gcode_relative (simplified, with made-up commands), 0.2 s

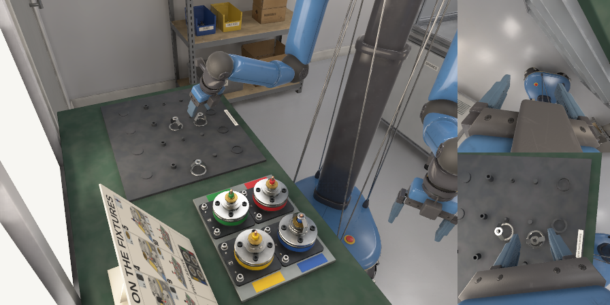R 358 -454 66, -16 -44 -88, -94 33 0, 57. L 477 240 46, 0 0 -100, 0 -100 0, 94. Base. Camera 1133 81 704, -66 -36 -66, -49 87 2

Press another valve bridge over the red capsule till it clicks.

T1 G91 G1 X-0.6 Y-0.5 Z-19.6
